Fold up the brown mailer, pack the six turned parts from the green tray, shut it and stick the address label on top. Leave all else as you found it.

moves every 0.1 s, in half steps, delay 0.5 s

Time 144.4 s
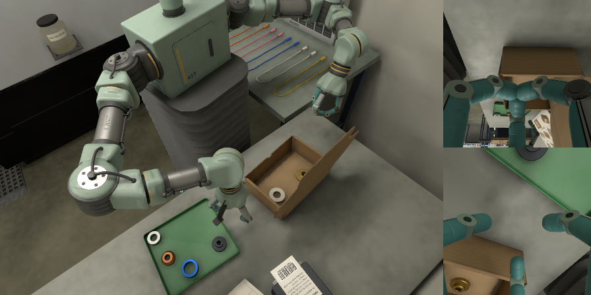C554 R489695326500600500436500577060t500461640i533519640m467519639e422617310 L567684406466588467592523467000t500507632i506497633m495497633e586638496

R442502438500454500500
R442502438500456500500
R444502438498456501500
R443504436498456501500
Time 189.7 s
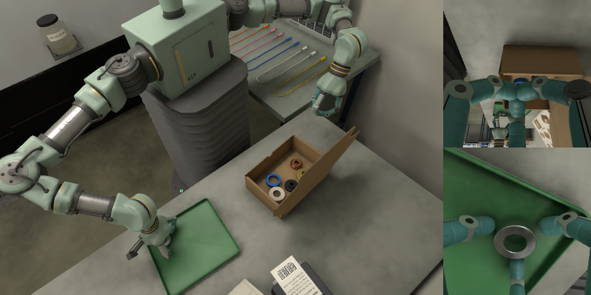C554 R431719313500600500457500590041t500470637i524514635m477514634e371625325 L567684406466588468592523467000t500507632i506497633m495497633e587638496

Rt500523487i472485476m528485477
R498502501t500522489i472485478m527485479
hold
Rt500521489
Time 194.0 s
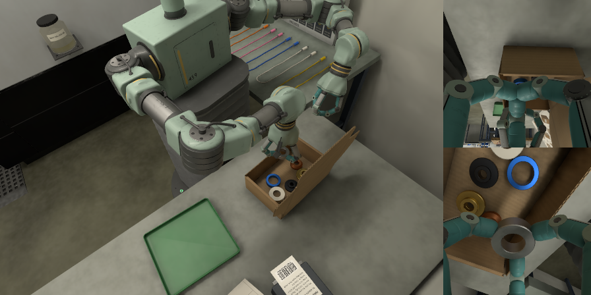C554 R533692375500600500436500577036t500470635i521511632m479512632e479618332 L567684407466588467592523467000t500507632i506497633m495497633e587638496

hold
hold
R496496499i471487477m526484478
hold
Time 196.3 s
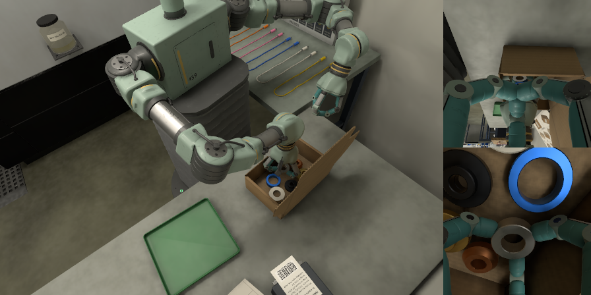C554 R534718375500600500436500577036t500470635i521511632m479512632e481636335 L567684407466588467592523467000t500507632i506497633m495497633e587638496

R498496501t500512495i484492491m515490491 L498494499
R498492501t500500501i499500500m501500500 L497490497499498498500
R498488501t500498500i501500500m499501500 L498484492499498496500
R496484499t500497499i502501500m498501500 L497480490499496496500
R496480499t500497498i503501499m498501499 L497476489496496495500
R496470499t500495502i508505502m493504502 L496474487496496495500
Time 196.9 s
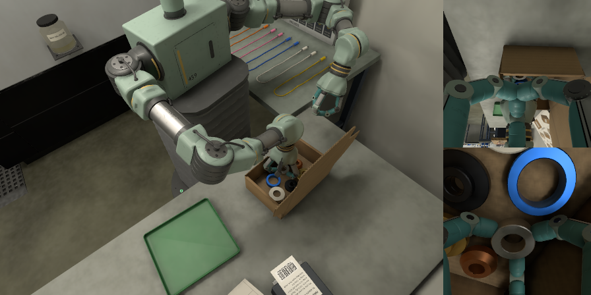C554 R534719375500600500436500577036t500470635i521511632m479512632e481637335 L567684407466588467592523467000t500507632i506497633m495497633e587638496

R498450501t500497503 L496472487496496495500
R498426501t500500501i505504503 L496472487496496495500
R498404499t500502499i502502501 L498472488496496495500
R495390497502502499500t500502498 L498472486496496495500
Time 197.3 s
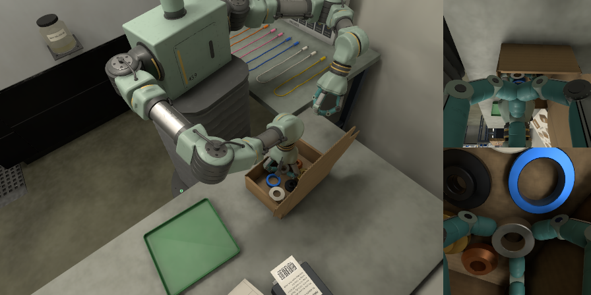C554 R534718375500600500436500577041t500467635i523512633m477513633e481635335 L567681405468589466593522469000t500507632i506497633m495497633e587637495

R486390488503508495500 L496472487496496495500
R474402475506514492500 L496474487496496495500
R457420454508522485500 L496474487498496494500
R447432441511528480500 L496474487498496494500
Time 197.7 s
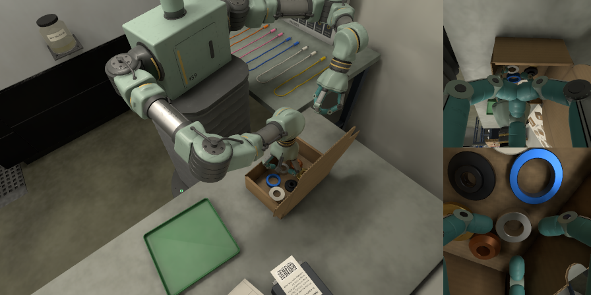C554 R534710374500600500436500577053t500463637i530517635m471516635e481631334 L567678403471589464594518470000t500507632i506497633m495497633e588636493

R438440433512532478500 L496474487498496494500
R438442433512534478500 L496474487496496495500
R439444435512534478500 L498472488496496495500
R439444435512534478500 L497474489497496497500
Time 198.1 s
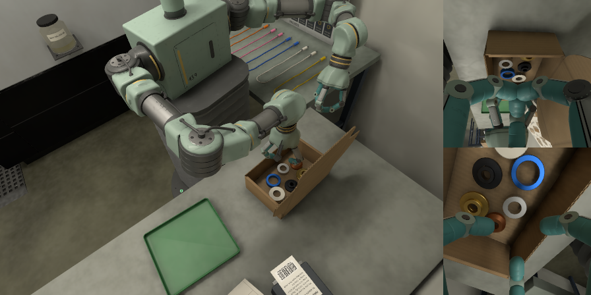C554 R532690372504600502440501580053t500465635i530517636m470517635e472617327 L567673400476589461595514473000t500507632i506497633m495497633e588634491

R439444435512534478500 L498474488497496497500
R439444435512534478500 L496474487496496495500
R439444435512534478500e371502487 L498474486496496495500
R442446438512532478500e380500496 L497476489496496495500
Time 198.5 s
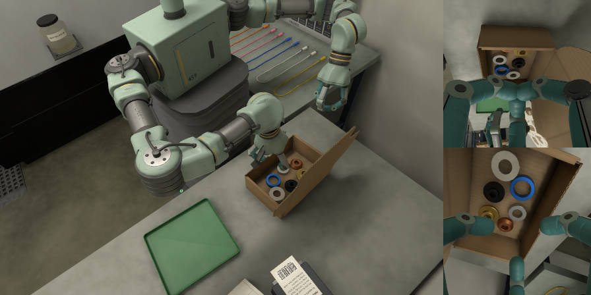C554 R522679360519598507458501591053t500465635i530517636m470517635e450616315 L567668397480589459596511475000t500507632i506497633m495497633e589633489

R452456450509526483500 L498480492
R466470464507518488500 L498486494499498496500
R482482482504510493500 L499490498499498498500
hold
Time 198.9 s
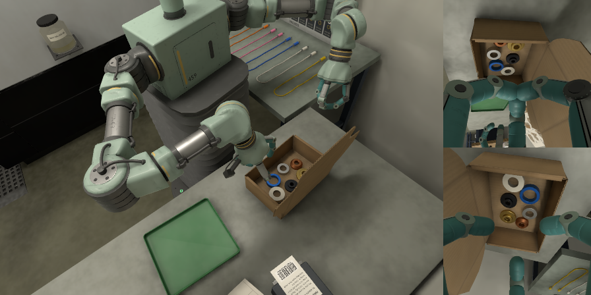C554 R513670349533594509476499597053t500465635i530517636m470517635e432616311 L567664395482589457597508477000t500507632i506497633m495497633e589631487

hold
hold
hold
hold
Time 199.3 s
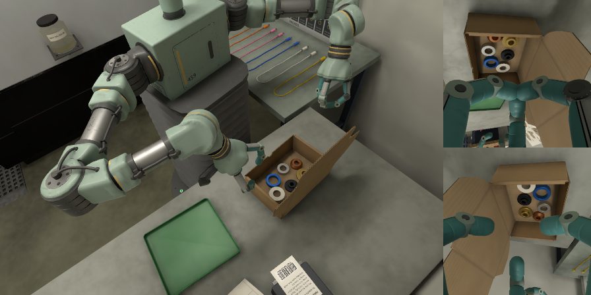C554 R504662339545589508492495600053t500465635i530517636m470517635e412616311 L567661393485588455598505479000t500507632i506497633m495497633e590630485

R499498502
hold
hold
R499498502 Lt500494497i489506493m511506493
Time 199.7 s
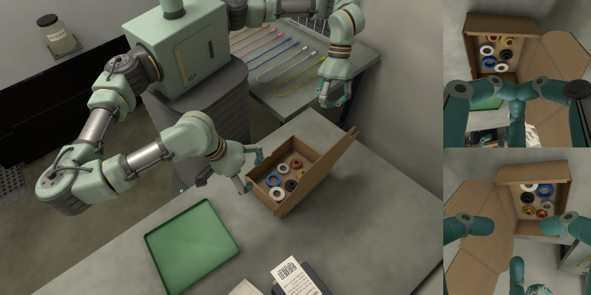C554 R504661338547588508494494600053t500465635i530517636m470517635e410617311 L567661393486588455598505479000t500507632i506497633m495497633e590630485

Lt500508507i504497507m497498506
Lt500538519i529483519m467481519
Lt500566515i554468515m442466514
Lt500561507i553469507
Lt500536498m466480498
Lt500517495i522487494m480489495
Lt500508497
Lt500506498
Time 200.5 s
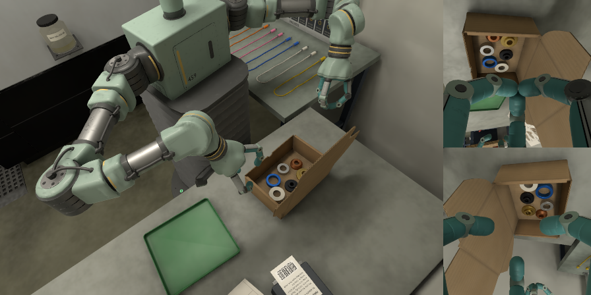C554 R504661339547588508494494600053t500465635i530517636m470517635e410617311 L567661393486588455598505479032t500528647i519489647m480489647e590630485

Rt500500501m500501501 Lt500502500
Rt500494505i505503504m495503505 Lt500501500
Rt500479511i518510511m482511511
Rt500465512i531518512m469518512 Lt500499500
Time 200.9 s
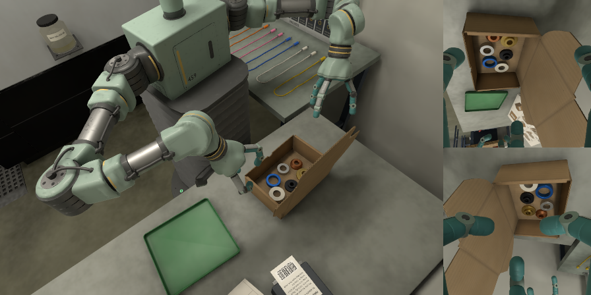C554 R504661339547588508494494600053t500465635i530517636m470517635e410617311 L567661393486588455598505479139t500579648i566462648m433462648e590630485

Rt500463506i530518507m469518507 Lt500499500
Rt500474501i525514501m475514501
Rt500486498
Rt500494499
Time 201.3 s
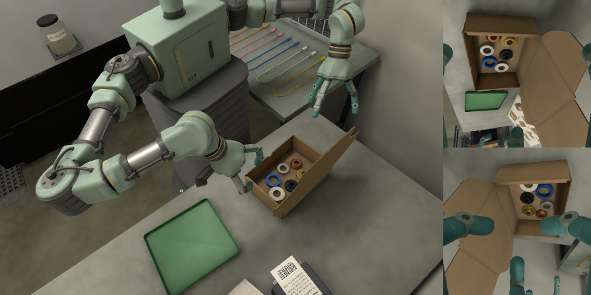C554 R504661339547588508494494600059t500462638i533519638m468519638e410617311 L567661393486588455598505479142t500583647i571459647m429459647e590630485

hold
hold
R508496493498500499500t500502500i498500500m501499500 L505496490498500499500t500498500i498501500m502500500
R522494483497500497500t500513500i491495500m509495500 L513494475497500497500t500490500i491505500m509505500
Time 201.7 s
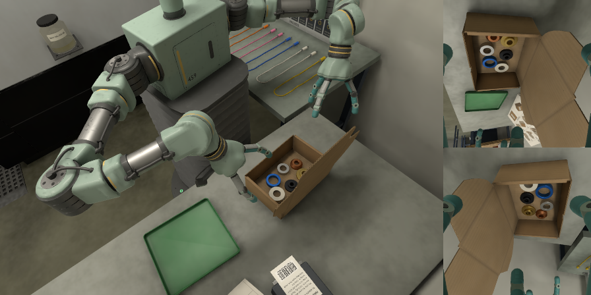C554 R504661339547588508494494600134t500424648i564537648m435537648e410617311 L567661393486588455598505479142t500582647i571459647m429459647e590630485

R539490471494500495500i490494500m510494500 L524492455494498495500t500488500i490506500m510506500
R551490462492502494500t500511499i491495499m509495499 L529490443492498494500t500489500i490506500m509505500
R556490458491502492500t500506499i491495499m509495499 L533492438492498494500t500493500i491506500m509505500
R554492459491502492500t500505500i491495500m510495500 L532494440492498494500t500494500i490506500m509505500
